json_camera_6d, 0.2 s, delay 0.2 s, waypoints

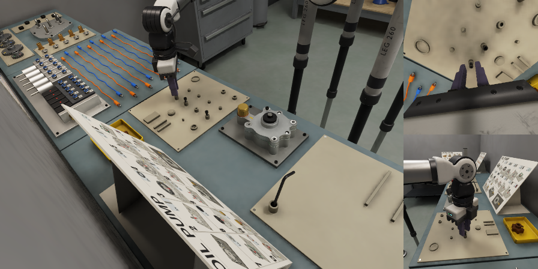R -88 -147 847, 13 69 71, 2 71 -70, 21. Base. Camera 527, -13 -69 -71
{"arm": {"position": [-0.088, -0.147, 0.847], "rotation": [0.991, -0.105, -0.079, 0.020, 0.711, -0.702], "gripper": 0.021}, "base": [0.000, 0.000, 0.000]}

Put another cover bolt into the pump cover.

{"arm": {"position": [-0.087, -0.143, 0.851], "rotation": [0.991, -0.104, -0.079, 0.018, 0.711, -0.703], "gripper": 0.016}, "base": [-0.001, 0.000, 0.000]}
